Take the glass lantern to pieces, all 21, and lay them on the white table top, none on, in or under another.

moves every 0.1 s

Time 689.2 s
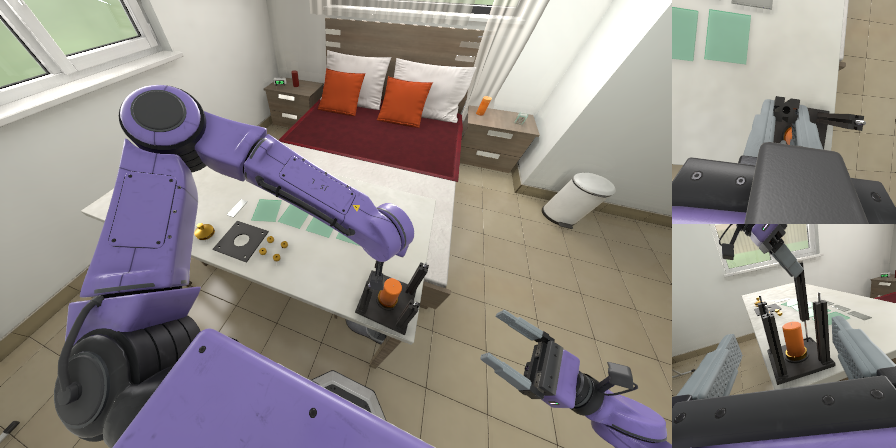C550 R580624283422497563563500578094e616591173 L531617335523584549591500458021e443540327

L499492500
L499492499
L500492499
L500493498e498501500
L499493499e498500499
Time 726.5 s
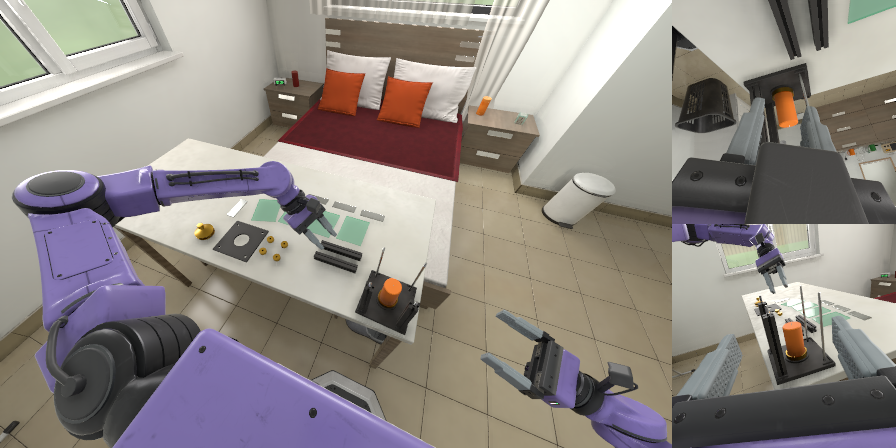C550 R580624283422496563563500578094e616591173 L494630345553582479571471564040e395564314

L510477488517514507500
L511477488517514506500
L512477488516513506500
L512477488516513507500e510486505
L513478487516513507500e512483505
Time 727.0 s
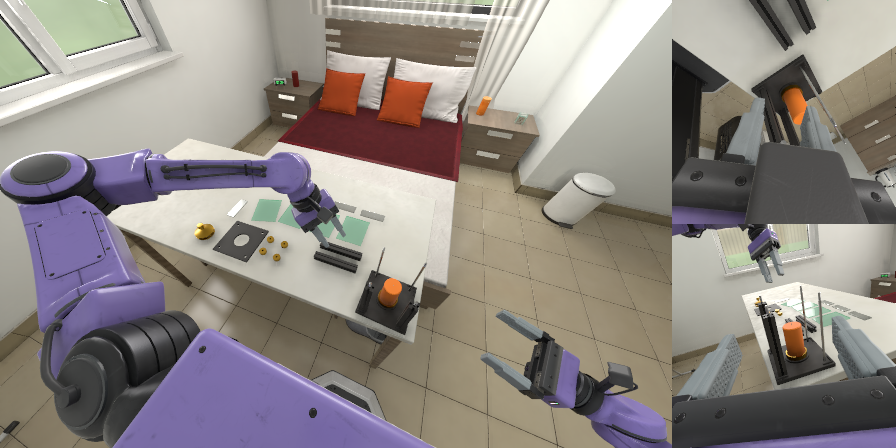C550 R580624283422496563563500578094e616591173 L499620339540591491586466539040e399557315

L517481483517513507500e517480507
L522486479517513507500
L528492475517513507500
L532498473516513506500
L534500471516513506500e546471512
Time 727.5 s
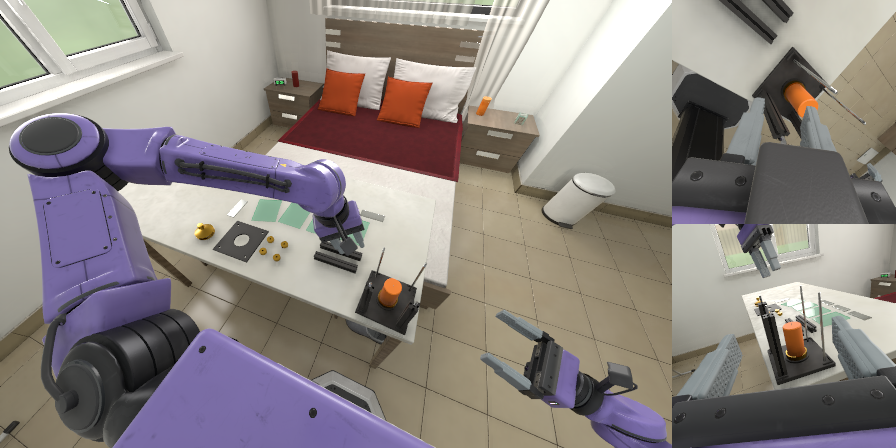C550 R580625283422496563563500578094e616591173 L511616329530595509594469512040e410545320

L534500470516513506500e551470509
L534499468517513506500e556471506
L534499467517513506500
L534500468516513507500
L534500470516513507500e564475490
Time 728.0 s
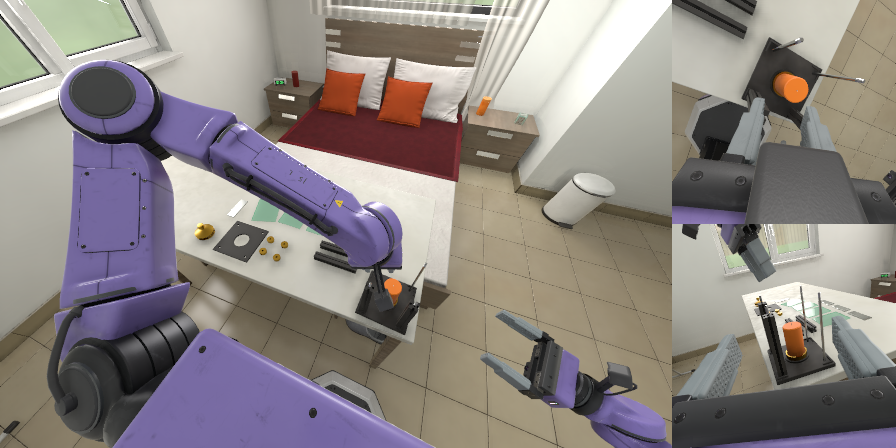C550 R580625283422496563563500578094e616591173 L526616315523593528597480485040e437532322

L535499471516514506500e564479484
L536499470517514506500e564483479
L536502468517513506500e566486474
L535508467516512506500
L526523474512510504500
